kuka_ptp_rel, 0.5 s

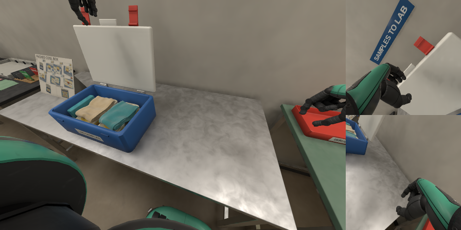R joints 32 63 -5 114 85 -75 -5, 480 -267 1091, 9 17 -98, 80 57 17, 14, tips 15 26 125, 15 68 126, 7 43 74, -10 40 66, -22 39 60. L joints -4 111 29 84 86 -52 7, 553 534 1315, 39 30 -87, -91 0 -41, 40, tips 15 -19 125, 21 -74 125, 4 -74 125, -13 -75 122, -28 -77 109. Torso joints 286. Base. Head 20 40. Camera 115 29 1344, 66 26 -70, 34 -94 -3

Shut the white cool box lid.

R: PTP_REL {A1 0.08, A2 0.01, A3 -0.01, A4 0.02, A5 0.01, A6 -0.04, A7 0.04}
L: PTP_REL {A1 -26.20, A2 20.04, A3 10.95, A4 -32.12, A5 21.00, A6 2.96, A7 -14.52}
L: GRIP(39.6)
